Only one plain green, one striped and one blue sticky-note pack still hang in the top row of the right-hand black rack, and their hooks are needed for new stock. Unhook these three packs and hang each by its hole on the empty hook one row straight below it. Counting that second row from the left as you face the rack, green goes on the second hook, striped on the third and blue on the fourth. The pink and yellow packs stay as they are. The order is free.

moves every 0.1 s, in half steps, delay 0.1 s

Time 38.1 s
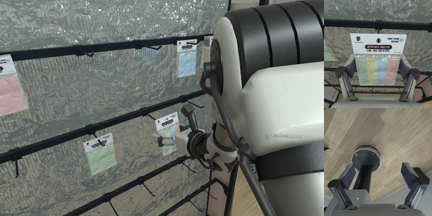C526 R674554324500600500599500484096e662488246 L507591387443524579581500559082e529514297

hold
hold
hold
hold
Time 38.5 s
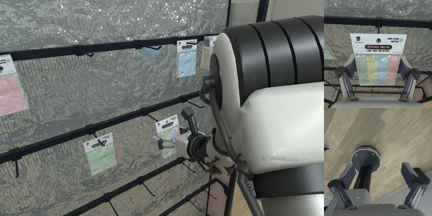C526 R674555324500600500599500484096e662493246 L507593387443524579581500559082e529517296

hold
L496502505
L493506510
L489510513
L489510513
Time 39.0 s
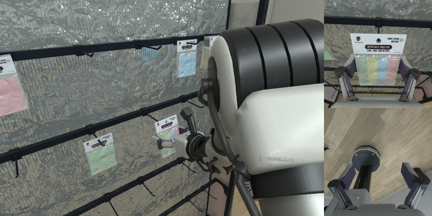C526 R674555324500600500599500484096e662493246 L506593388443524578581500559082e528518297

L490506511
L493506510
L493506510
L493506510
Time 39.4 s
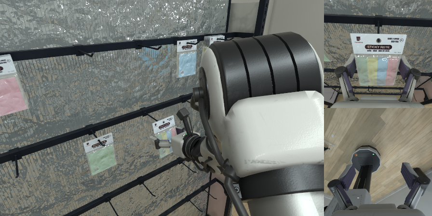C526 R674555324500600500599500484096e662493246 L504595391443524578581500559082e527521299

L491506509
L489504508
L489504510
L488504512504500502500
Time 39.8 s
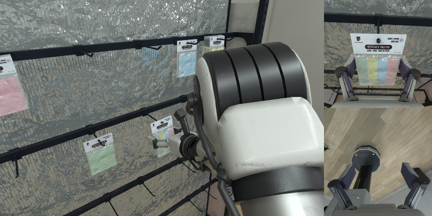C526 R674555324500600500599500484096e662493246 L502597394443524578581500559082e525523300

L488502516506500505500
L485502517510500507500
L484500519514500509500
L484498519515502511500
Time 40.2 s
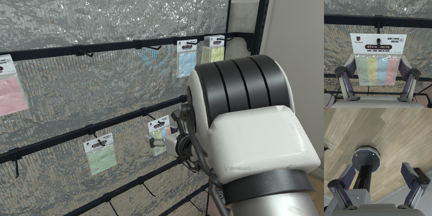C526 R674555324500600500599500484096e662493246 L500598397442520579581500559082e524527303

L484498519515500511500
L484498519513500511500
L488498516514500509500
L489496513512500508500
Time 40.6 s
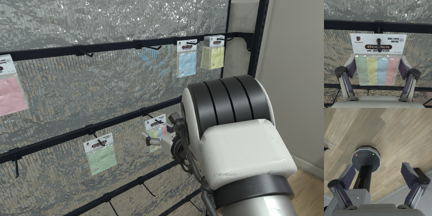C526 R674555324500600500599500484096e662493246 L496598402441508581581500559082e523534306

L493496510508500506500
L496496505505502504500
hold
L499498497502500501500
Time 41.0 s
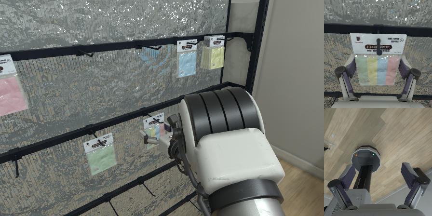C526 R674555324500600500599500484096e662493246 L494598405441501581581500559082e522538308

hold
hold
hold
L502498496500500500514
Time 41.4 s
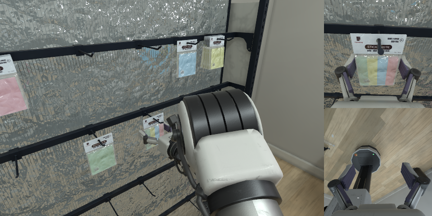C526 R674555324500600500599500484096e662493246 L494598405441500581581500559082e522538308

L502498496500500500504
hold
hold
L501498498500500500510
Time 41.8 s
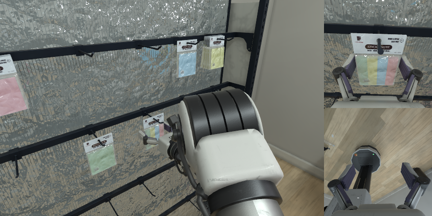C526 R674555324500600500599500484096e662493246 L494598405441500581581500559086e522538308

hold
hold
hold
L503496493
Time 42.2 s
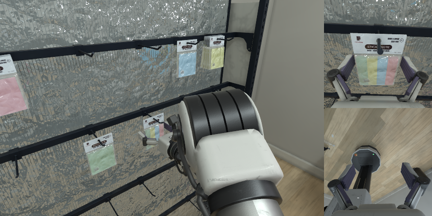C526 R674555324500600500599500484096e662493246 L494598405441500581581500559096e522538308

L508494488
L517494479
L524492469
L530494457
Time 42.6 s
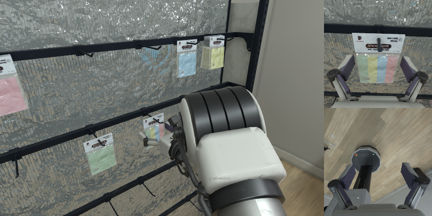C526 R674555324500600500599500484096e662493246 L496598403441500581581500559096e523537308

L532494451
L532496451
L529494454
L523494460
